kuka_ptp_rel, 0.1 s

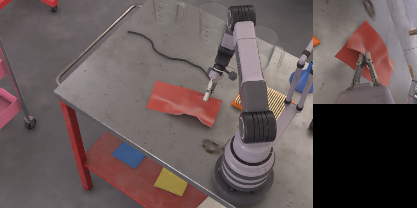R joints 49 68 96 28 58 -60, 276 -198 41, -8 71 -70, 27 70 67, 2. Camera -248 838 1656, 34 -46 -82, -81 -59 -1

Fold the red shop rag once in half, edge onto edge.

PTP_REL {A1 0.00, A2 0.23, A3 -0.31, A4 0.05, A5 0.28, A6 -0.27}
GRIP(0.0)
